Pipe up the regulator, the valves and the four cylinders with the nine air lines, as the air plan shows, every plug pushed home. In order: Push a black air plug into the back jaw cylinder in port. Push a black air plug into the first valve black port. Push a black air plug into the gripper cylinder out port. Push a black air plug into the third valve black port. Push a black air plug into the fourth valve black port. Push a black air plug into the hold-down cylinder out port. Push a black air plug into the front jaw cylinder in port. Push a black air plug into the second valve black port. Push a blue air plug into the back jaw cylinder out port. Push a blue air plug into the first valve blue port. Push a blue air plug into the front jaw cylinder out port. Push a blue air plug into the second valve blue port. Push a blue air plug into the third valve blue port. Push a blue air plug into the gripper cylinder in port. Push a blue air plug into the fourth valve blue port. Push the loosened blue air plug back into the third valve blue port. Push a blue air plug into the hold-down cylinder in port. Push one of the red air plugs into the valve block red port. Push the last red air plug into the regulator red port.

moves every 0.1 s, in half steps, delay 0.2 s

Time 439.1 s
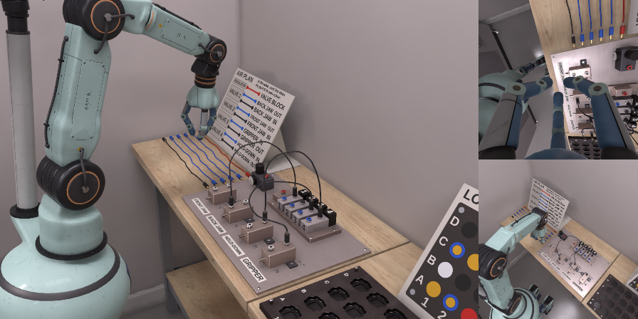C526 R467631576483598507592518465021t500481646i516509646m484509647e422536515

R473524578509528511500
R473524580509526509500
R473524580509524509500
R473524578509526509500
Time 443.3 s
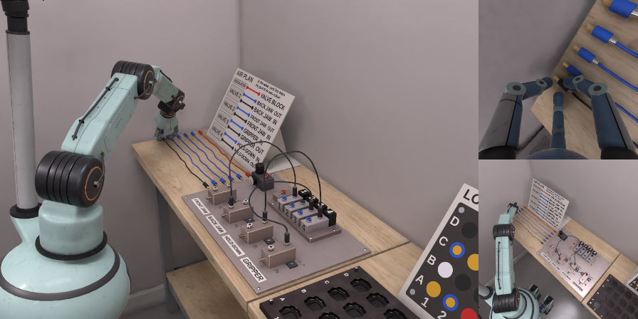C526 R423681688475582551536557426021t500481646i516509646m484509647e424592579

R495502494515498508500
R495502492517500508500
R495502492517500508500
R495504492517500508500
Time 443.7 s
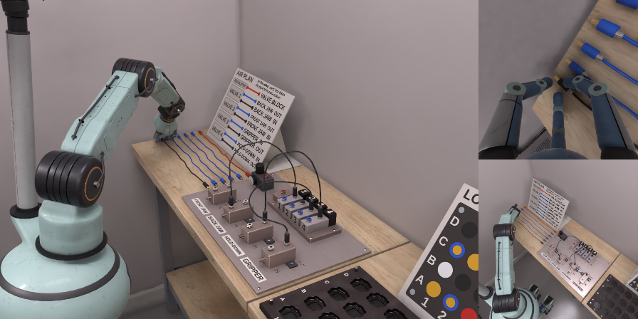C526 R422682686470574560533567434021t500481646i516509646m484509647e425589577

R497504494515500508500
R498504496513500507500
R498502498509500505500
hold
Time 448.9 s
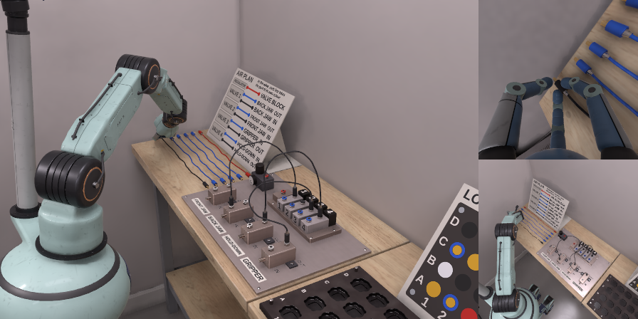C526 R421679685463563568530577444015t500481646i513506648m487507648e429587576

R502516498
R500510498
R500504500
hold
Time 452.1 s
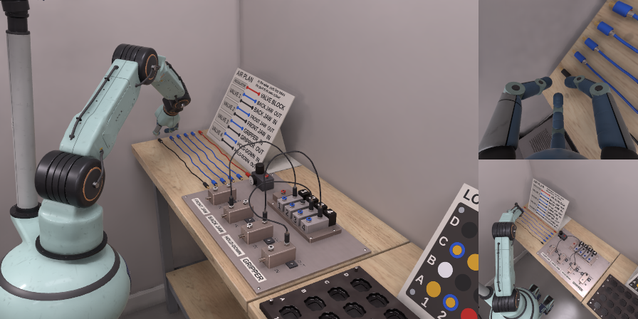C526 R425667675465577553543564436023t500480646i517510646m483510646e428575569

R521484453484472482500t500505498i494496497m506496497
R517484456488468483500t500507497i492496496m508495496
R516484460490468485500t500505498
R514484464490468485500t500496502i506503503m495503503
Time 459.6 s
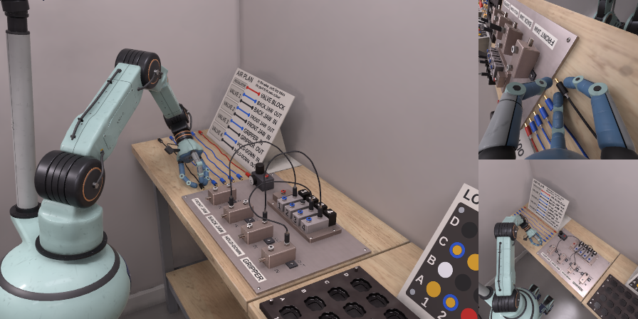C526 R466682591533565432472576559021t500481646i516509646m484509646e430582573

hold
R502500500498502500500
R502502502
R502504502498504500500
R502504502498506498500
R502504502498506498500
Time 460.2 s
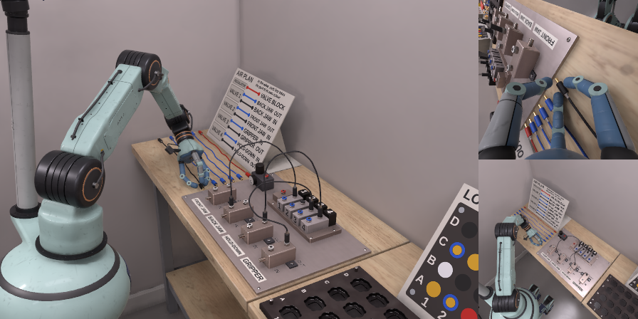C526 R466682592532564430473577558021t500481646i516509646m484510646e430583573

hold
R500502502500504500500
R500502502
R502502502m499501501
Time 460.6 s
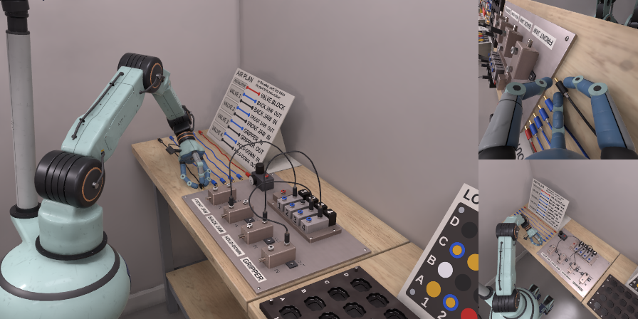C526 R466683592530563428475577558021t500481646i516509646m484509646e431585574

hold
Ri500502500
R500502500m498502501
hold
Ri500503501m497503501
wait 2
Ri493497500m507497500
Ri492498500
Ri493498500
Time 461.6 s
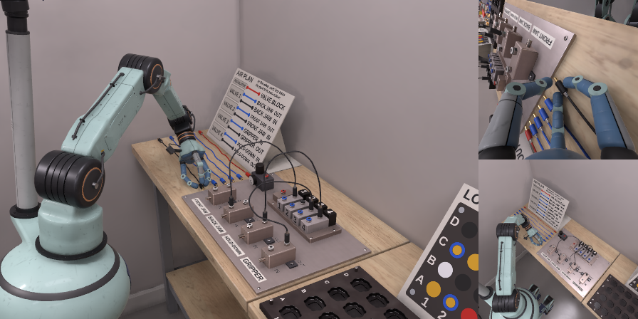C526 R466683592529563428476577558021t500481646i516508646m484508646e431586574

Rm505499500
Ri496500500
hold
hold
hold
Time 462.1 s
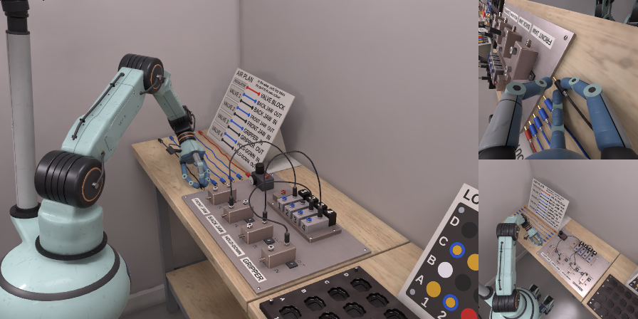C526 R466683592529563428476577558015t500481646i512506648m487506648e431586574

hold
R500496500
R500492500
R500490500
R500488500
R500486500
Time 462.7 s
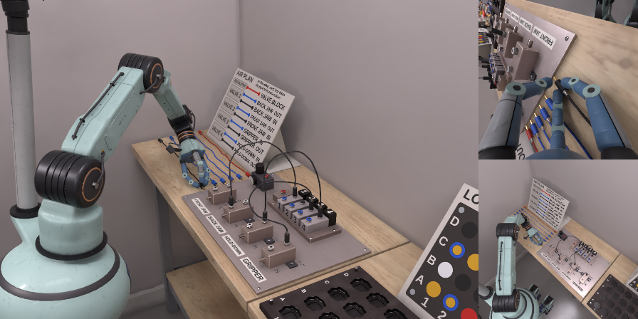C526 R467681592529563428476577559015t500481646i513507649m487506648e431585574

R500482500
R500482500
R500482500
hold
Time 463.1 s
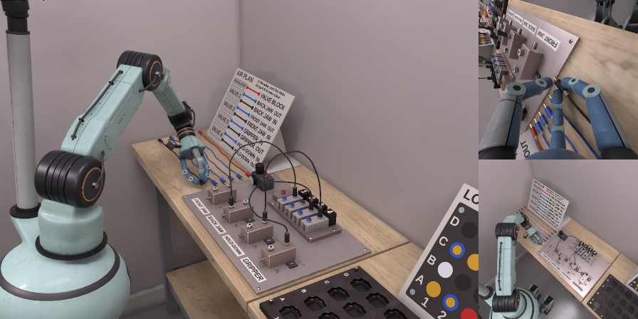C526 R467677592529563428476577559015t500481646i513507649m487506648e431583573

R500496500
hold
hold
R502490496502502502500
R505478491506502503500
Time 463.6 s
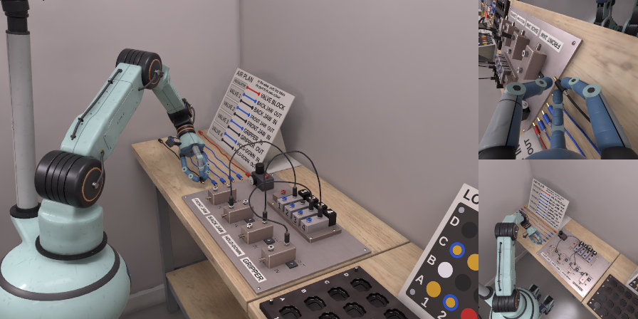C526 R467676592529563428476577559015t500481646i513507649m487506648e430582572

R507466487513502505500
R506458483515502504500
R506456481517502506500
R508456479519504508500
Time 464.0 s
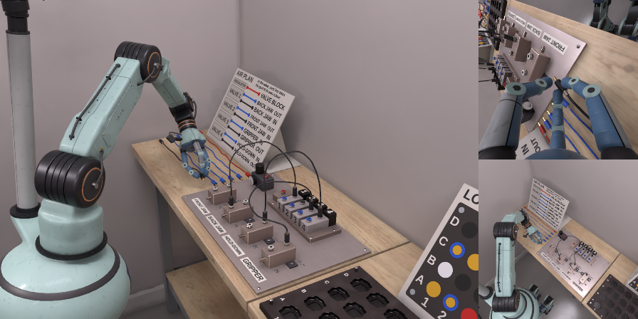C526 R468670590526570433474572565015t500481646i513507649m487506648e431573566

R510456479521504508500
R511460477521506508500
R511460477525506507500
R513462474527508509500
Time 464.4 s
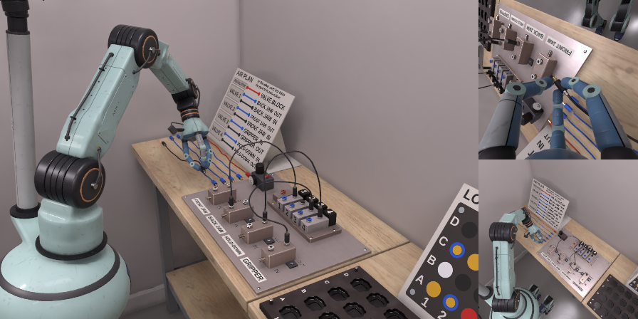C526 R470660585520582446473558577015t500481646i513507649m487506648e431560555

R513464472529508509500
R513468472529508509500
R513470472529508509500
R513474472527508509500
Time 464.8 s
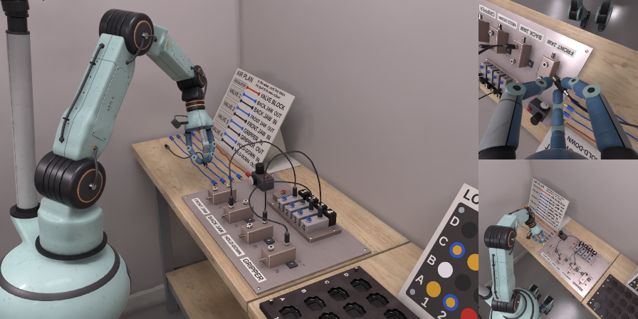C526 R472654580512591462474540588015t500481646i513507649m488506648e431549540

R513478470527508507500
R513482470527508507500
R513486472529508509500
R511492475529508509500
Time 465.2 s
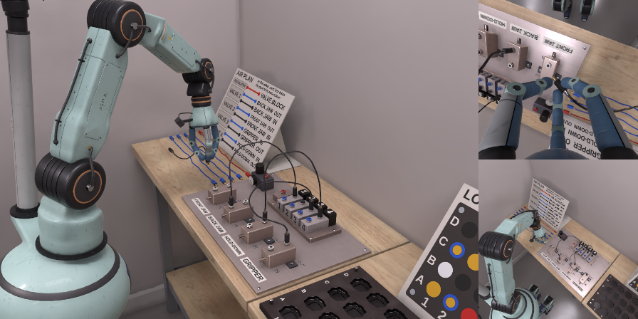C526 R475649574504599483478517596015t500481646i513507649m488506648e428542527

R509496475529510505500
R509498475528510503500
R509498473528510503500
R509500473528510503500
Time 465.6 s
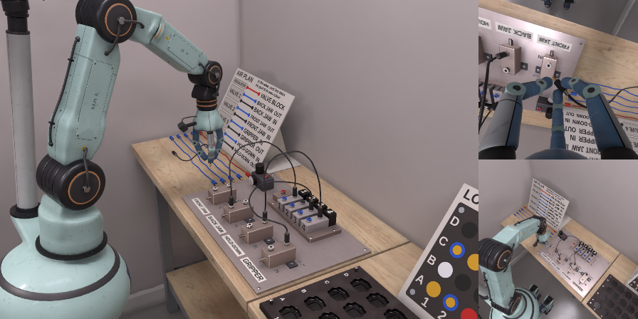C526 R477648570500600503484497599015t500481646i513507649m488506648e425538517

R507502473528510503500
R507504473528510503500
R507504475528510503500
R506504479528508503500
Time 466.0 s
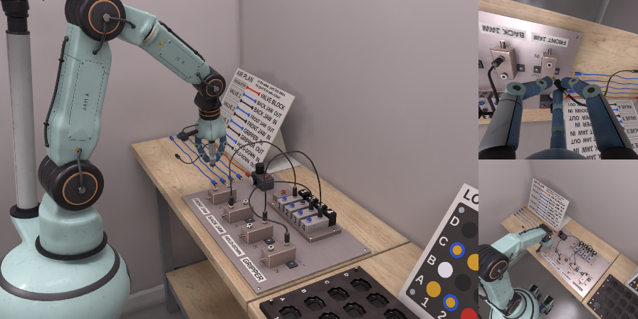C526 R479649564499596527493473596015t500481646i513507649m488506648e422535511

R504504485530508503500
R503508492528510503500
R502522496528508503500
R502536498526506501500
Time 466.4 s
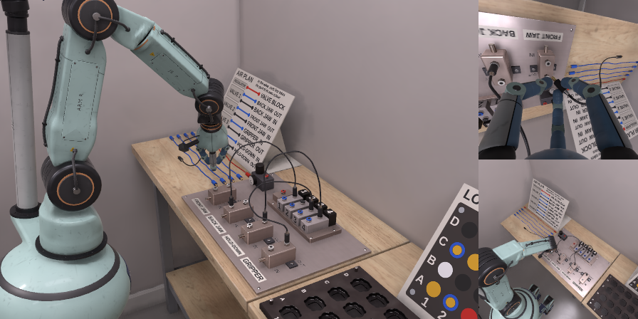C526 R479650562499590544499456590015t500481646i513507649m488506648e421535508

R502544498524504501500
R500546498520504500500
R502536498516504500500
R502524498510502499500
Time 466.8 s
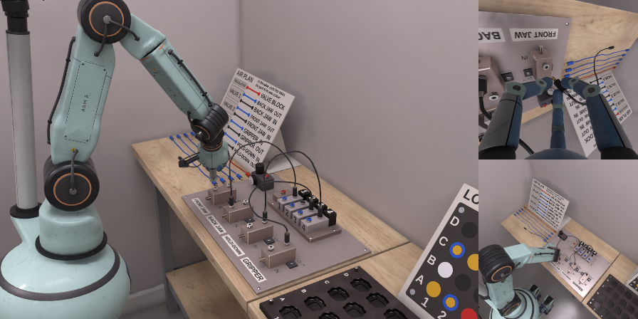C526 R480658562500580560503440580015t500481646i513507649m488506648e430538510

R500512498
R498504500502500500500
hold
hold
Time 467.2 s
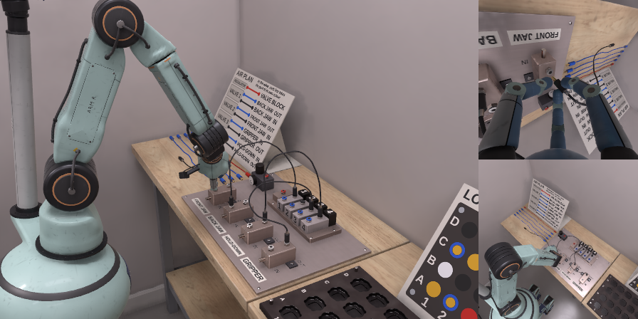C526 R480661561501577563503437577015t500481646i513507649m488506648e434539510

hold
hold
hold
hold
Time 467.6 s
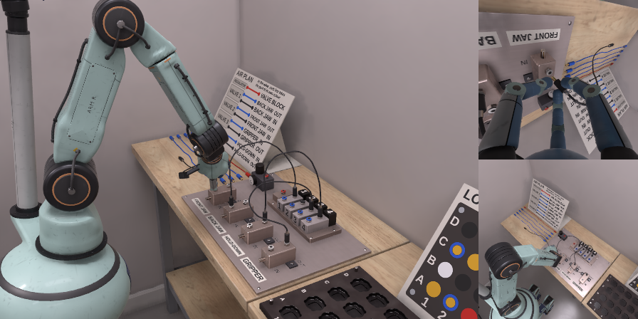C526 R480661561501577564504436577015t500481646i513507649m488506648e434539510

hold
R500502500504500500500
R500506498508500499500
R500510498510500501500
R502510498514500500500
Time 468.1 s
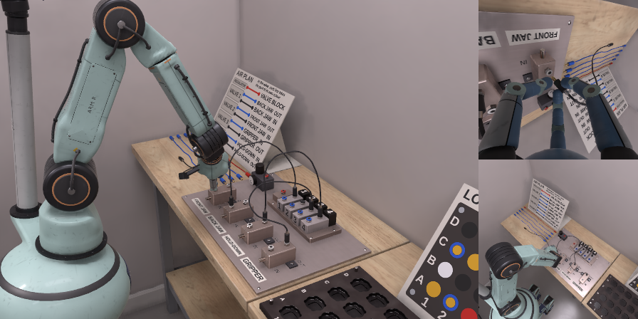C526 R480662561501575566503434575015t500481646i513507649m488506648e435540510

R502510498516498498500
R502510498516498498500
R500508500512500499500
R500506500508500499500
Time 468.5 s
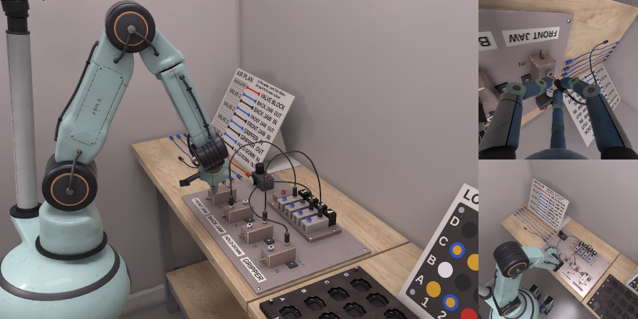C526 R480664561501568574502426568015t500481646i513507649m488506648e442543510

hold
R500500500502500500500
hold
hold
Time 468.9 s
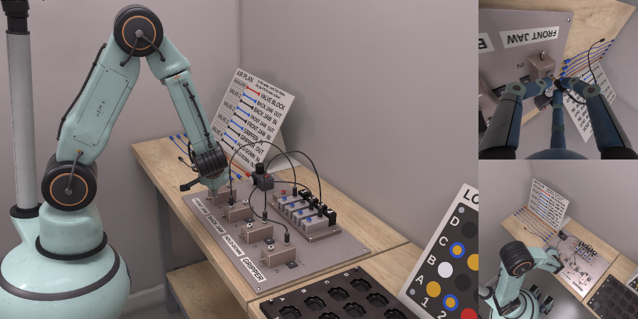C526 R480665561501565576502424565015t500481646i513507649m488506648e444544510

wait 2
R498502500
R496502500
R498504500
R500506500
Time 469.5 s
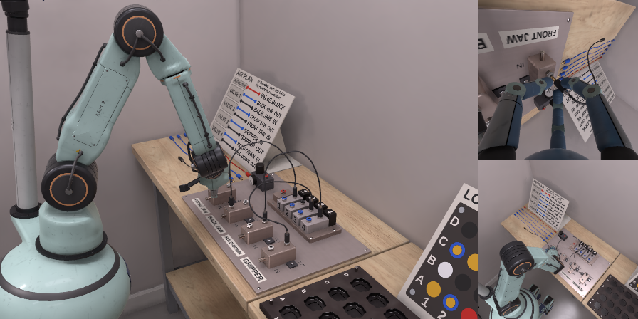C526 R480665561501565576502424565015t500481646i513507649m488506648e444544510

R500506500
R500504500
R500504500
R500504500
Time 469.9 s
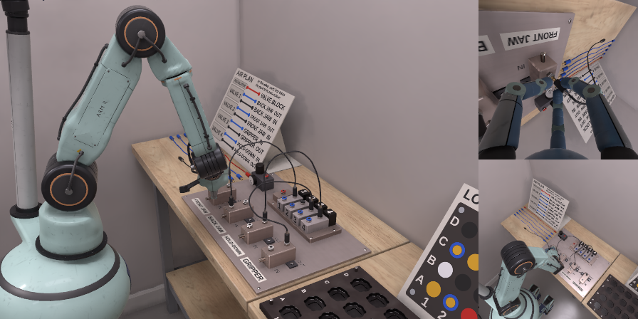C526 R480666561501565576502424565015t500481646i513507649m488506648e445545511

R500506500
R498506502
hold
R500502500
